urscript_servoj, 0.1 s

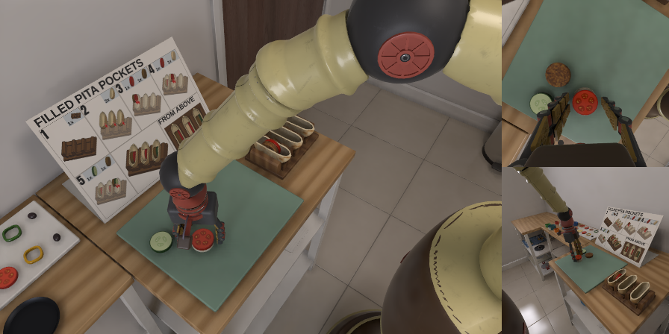R joints -39 26 46 73 -11 34 89, 519 363 845, 8 -7 -99, -65 -76 0, 68. Torso joints 276. Camera 107 531 1635, 50 -38 -78, -60 -80 0
servoj([-0.6878, 0.4550, 0.8022, 1.2687, -0.1878, 0.5980, 1.5452])
rq_move(124)
set_torso([0.276])

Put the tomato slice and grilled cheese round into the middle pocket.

servoj([-0.7428, 0.4527, 0.8345, 1.2527, -0.4011, 0.6043, 1.7735])
